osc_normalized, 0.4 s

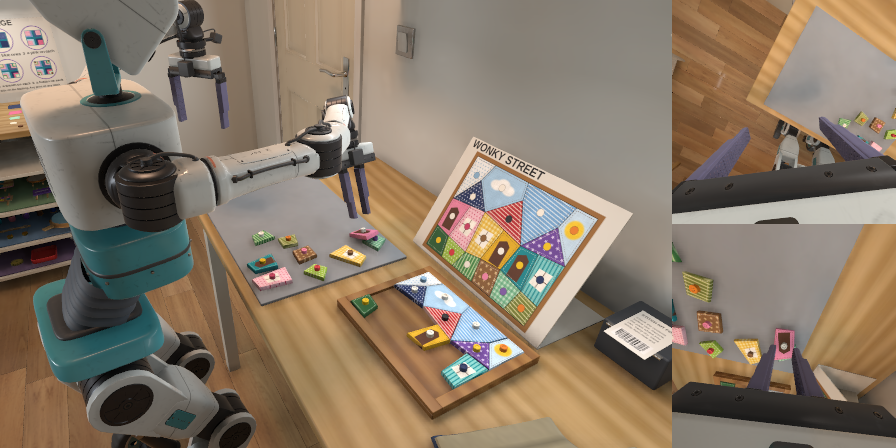R 565 -106 862, -1 -36 -93, 100 -3 0, 30. L 332 280 1045, 0 0 -100, 50 -87 0, 128. Base. Camera -94 -908 1451, 50 69 -52, 81 -59 0

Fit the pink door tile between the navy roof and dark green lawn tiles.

[-0.004, -0.050, -0.121, 0.000, 0.000, 0.000, 0.53, 0.000, 0.000, 0.000, 0.000, 0.000, 0.000, -1.00, 0.000, 0.000, 0.000]
